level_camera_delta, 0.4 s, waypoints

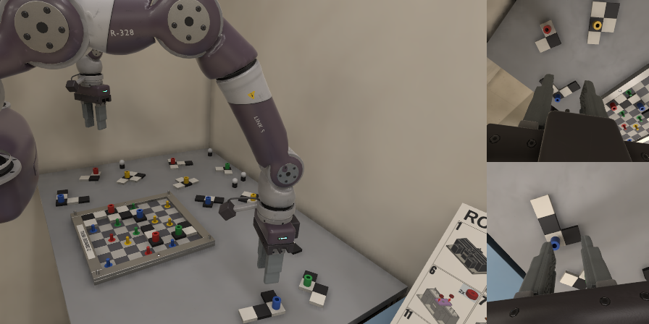R 80 450 537, 0 100 0, -24 0 97, 34. L -433 331 1016, 0 100 0, 93 0 -36, 36. Base. Camera 533, 3 39 92, 100 -7 0

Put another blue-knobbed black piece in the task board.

R520525480499483500500 L500500500 B500500500
